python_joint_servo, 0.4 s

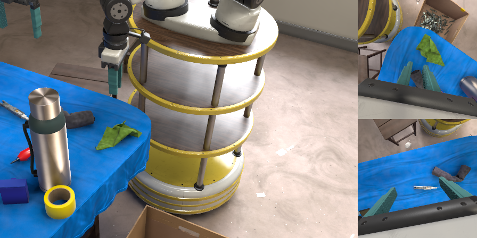R joints 26 24 -2 97 -9 55 -23, 538 -425 245, 0 0 -100, 0 100 0, 110. L joints -16 43 18 100 -28 46 -30, 557 -95 153, 0 -1 -100, 98 18 0, 27. Camera 1474 379 910, -74 -21 -64, -36 93 10
right.servo_j([0.460, 0.427, -0.036, 1.689, -0.153, 0.955, -0.409])
right.gripper.move(0.110)
left.servo_j([-0.272, 0.748, 0.309, 1.740, -0.485, 0.811, -0.525])
left.gripper.move(0.027)

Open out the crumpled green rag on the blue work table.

left.servo_j([-0.249, 0.768, 0.308, 1.767, -0.514, 0.772, -0.576])
